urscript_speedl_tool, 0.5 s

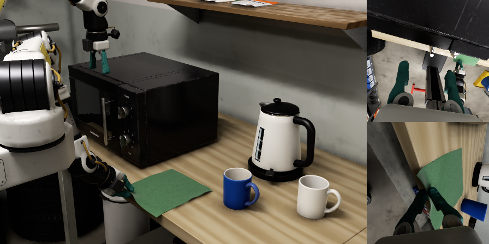R -167 677 1179, 55 70 46, 54 -71 45, 2. L -273 367 1432, 0 100 0, 64 0 -77, 72. Camera 1552, 0 36 93, 100 0 0

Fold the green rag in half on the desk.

speedl(in_tool([0.000, 0.127, -0.043, 0.54, -0.01, 0.01]), a=5) # right
rq_move(254) # right
speedl(in_tool([0.000, 0.000, 0.000, 0.00, 0.00, 0.00]), a=5) # left
rq_move(0) # left
